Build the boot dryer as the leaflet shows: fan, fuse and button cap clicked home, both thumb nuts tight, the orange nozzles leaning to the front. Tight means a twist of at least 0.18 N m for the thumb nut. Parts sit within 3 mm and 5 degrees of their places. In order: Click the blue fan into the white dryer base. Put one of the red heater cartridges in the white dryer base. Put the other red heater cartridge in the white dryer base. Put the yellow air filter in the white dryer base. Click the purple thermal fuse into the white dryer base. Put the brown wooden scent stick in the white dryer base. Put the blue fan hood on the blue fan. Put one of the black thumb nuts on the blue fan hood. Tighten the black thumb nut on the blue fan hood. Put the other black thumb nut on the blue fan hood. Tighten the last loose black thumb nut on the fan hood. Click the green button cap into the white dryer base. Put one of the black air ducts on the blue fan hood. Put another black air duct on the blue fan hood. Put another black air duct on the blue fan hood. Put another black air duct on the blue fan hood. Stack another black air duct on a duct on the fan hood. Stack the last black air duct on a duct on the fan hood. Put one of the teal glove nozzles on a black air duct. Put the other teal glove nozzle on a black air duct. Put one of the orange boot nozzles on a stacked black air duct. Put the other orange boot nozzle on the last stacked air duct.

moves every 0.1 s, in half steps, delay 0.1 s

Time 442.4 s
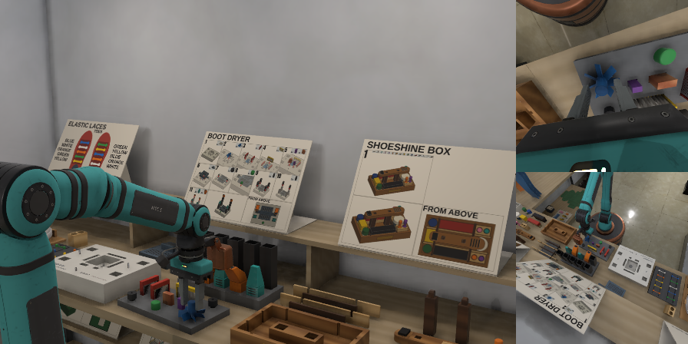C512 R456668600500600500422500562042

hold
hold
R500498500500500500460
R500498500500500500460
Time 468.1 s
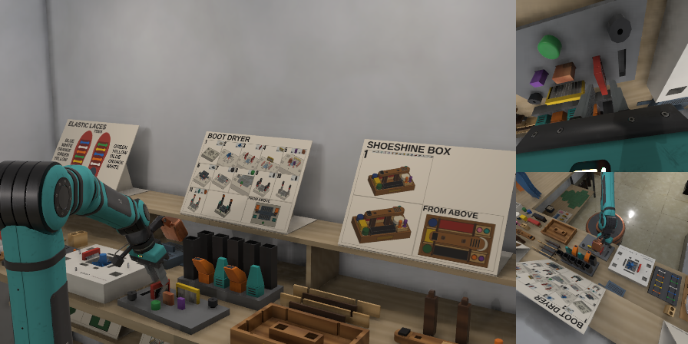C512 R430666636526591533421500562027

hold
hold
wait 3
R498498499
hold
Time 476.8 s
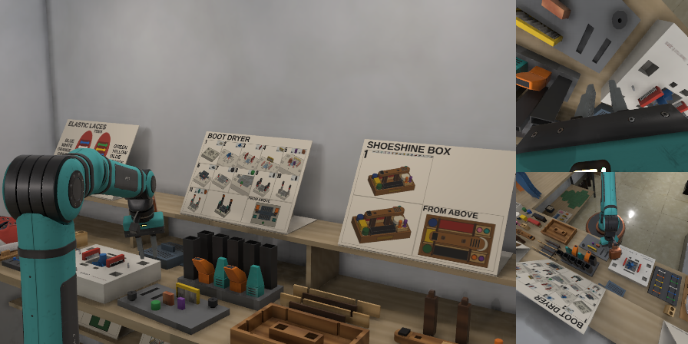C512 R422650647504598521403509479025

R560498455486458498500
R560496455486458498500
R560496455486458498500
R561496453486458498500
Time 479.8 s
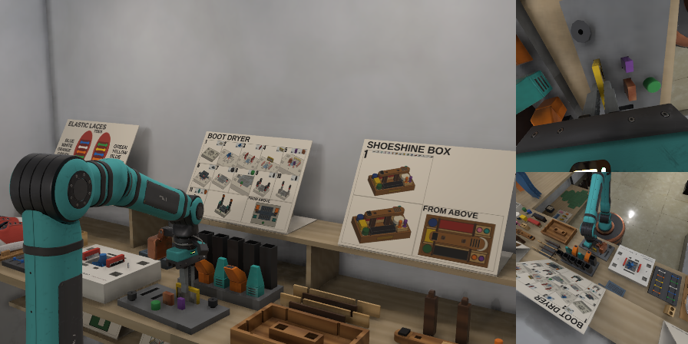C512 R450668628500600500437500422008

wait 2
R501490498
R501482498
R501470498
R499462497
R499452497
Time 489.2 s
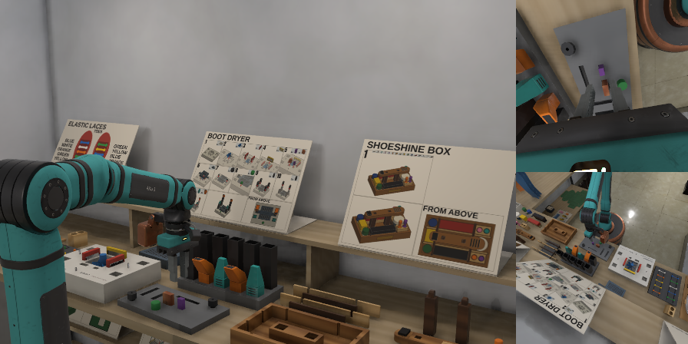C512 R447656614499600500438500421027

R502560496
R500558500
R500544500
R499530497
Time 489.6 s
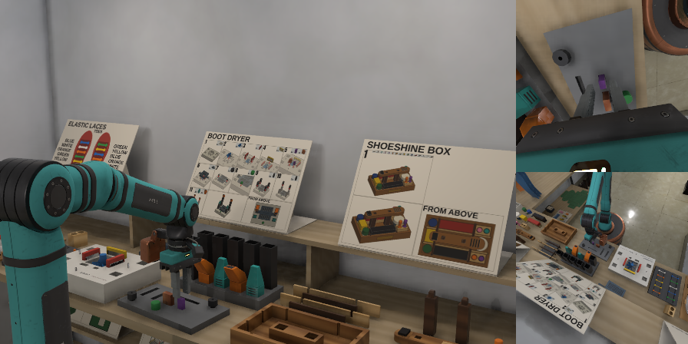C512 R448668614500600500438500421027

R499514497
hold
hold
hold
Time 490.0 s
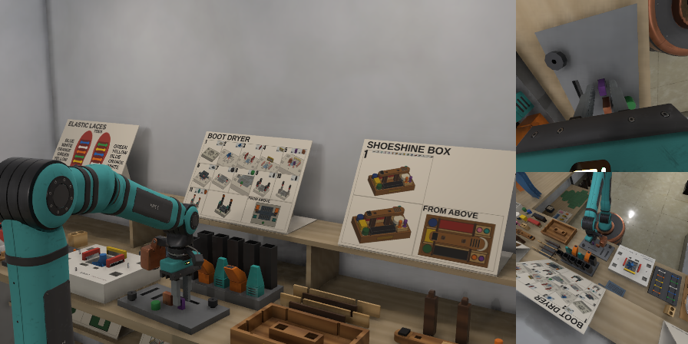C512 R447670614500600500438500421027

hold
hold
R498498499
R496498500
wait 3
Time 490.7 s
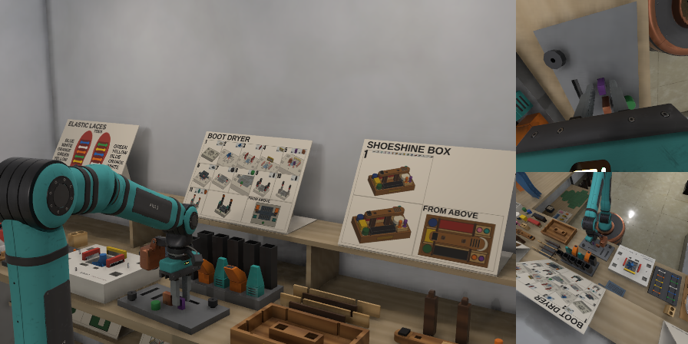C512 R447670614500600500438500421027

R501498498500502500472
hold
hold
hold
hold
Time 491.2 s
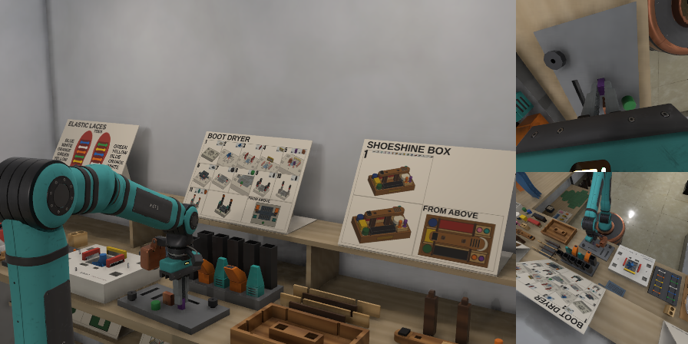C512 R447670614500600500438500422010

hold
R498490499
R498482499
R498470499
R499460497
R501446498
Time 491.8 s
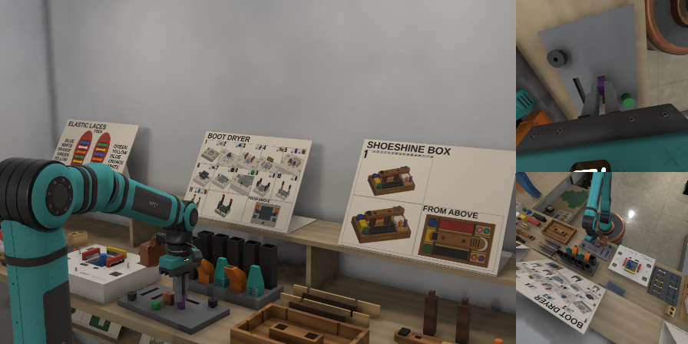C512 R447666614500600500438500422010

R498434499
R489416506
R472408518
R446426537500498500500
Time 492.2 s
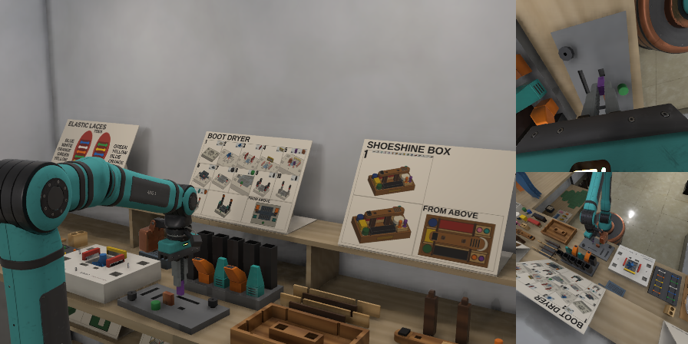C512 R445653615500600500438500422010

R420454553500496500500
R401482567
R394494572
R392498571502498501500
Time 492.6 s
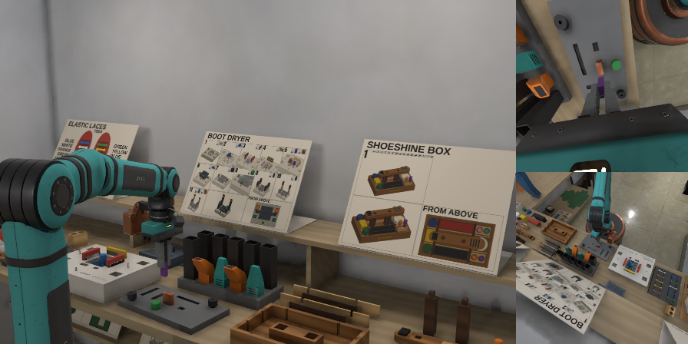C512 R430647626501600500439500421010

R392500571501496503500
R390500570
R391500573
R391500573502498501500
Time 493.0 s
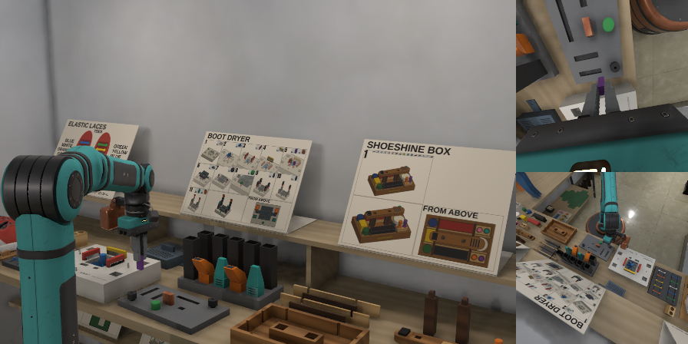C512 R411648639500600500440500420010

R391500573502496501500
R391500573
R392502571
R398502568499498502500
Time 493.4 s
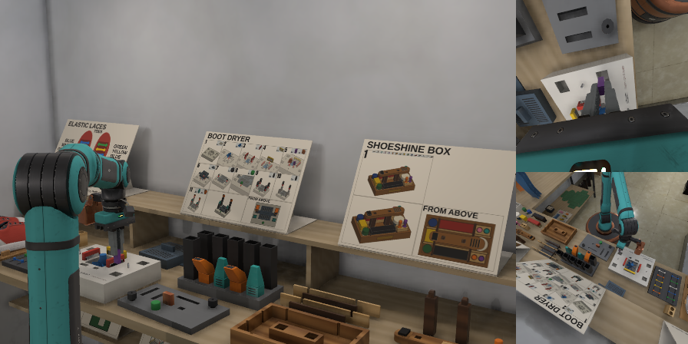C512 R392648652501600500442500419010

R408506561
R429520549502498501500
R449534534502498501500
R472536518
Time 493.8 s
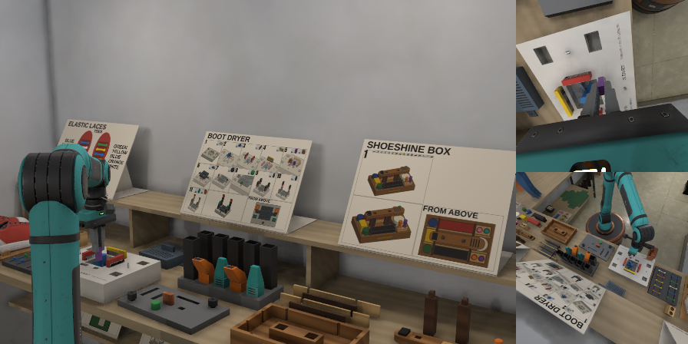C512 R378651661500600500443500418010

R488528508
R499514502
R501504498
hold
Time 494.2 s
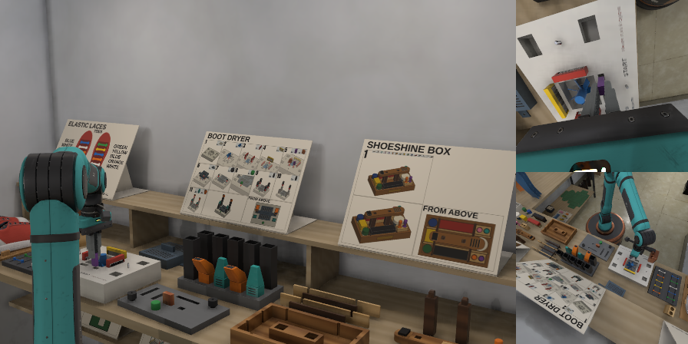C512 R377655662500600500443500418010

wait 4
R503496497
hold
hold
hold
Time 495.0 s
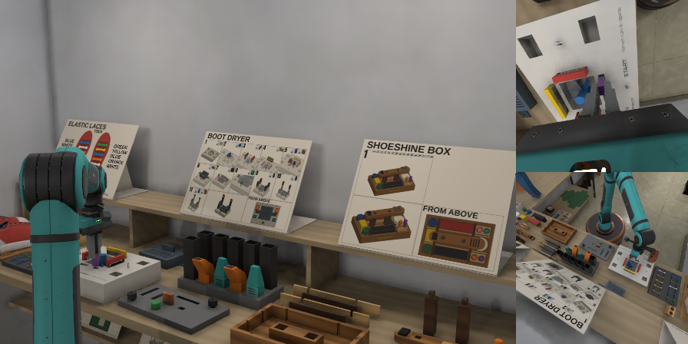C512 R377655662500600500443500418010

R503500497
R503502497
R503504497
R503504497
R503506497
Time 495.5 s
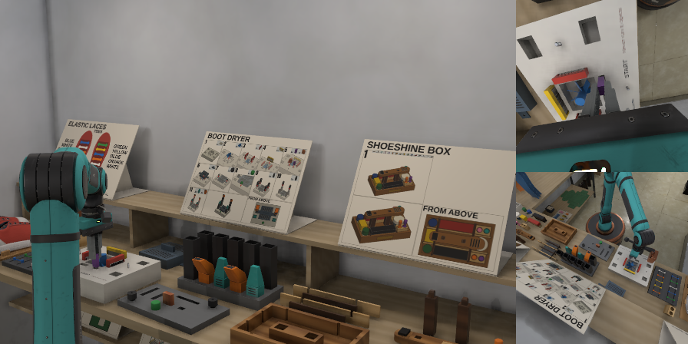C512 R377656662500600500443500418010

R503510497
R502512496
R503512499
hold
